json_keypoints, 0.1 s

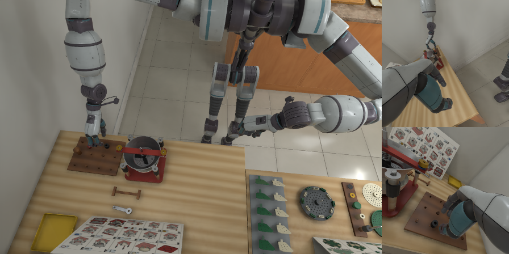R 447 -678 94, 6 0 -100, 99 -15 6, 31, tips 21 32 153, 34 83 155, 9 84 154. L 414 23 225, -2 -2 -100, 2 100 -2, 23, tips 21 -28 153, 22 -88 154, 9 -54 93. Base. Camera 916 -216 1113, -50 -2 -87, -9 100 3
{"right": {"points": [439.3, -677.1, 213.5, 421.8, -673.9, 92.1, 472.1, -681.5, 95.4], "thumb": [20.9, 32.2, 153.0], "index": [33.9, 83.4, 154.7], "middle": [9.4, 83.7, 154.3]}, "left": {"points": [417.0, 25.6, 345.4, 414.5, 45.0, 225.0, 413.7, 1.9, 225.8], "thumb": [21.5, -27.9, 153.0], "index": [22.1, -88.5, 154.2], "middle": [8.6, -54.3, 92.9]}, "base": [0.0, 0.0, 0.000]}

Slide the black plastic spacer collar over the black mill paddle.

{"right": {"points": [442.4, -670.0, 189.5, 424.8, -667.0, 68.1, 475.3, -674.1, 71.4], "thumb": [21.1, 32.1, 153.1], "index": [33.9, 83.6, 154.8], "middle": [9.4, 83.0, 154.3]}, "left": {"points": [417.0, 25.5, 345.4, 414.5, 45.0, 225.1, 413.7, 1.8, 225.9], "thumb": [21.3, -27.6, 153.1], "index": [21.8, -88.5, 154.2], "middle": [8.5, -54.2, 92.6]}, "base": [0.0, 0.1, 0.000]}
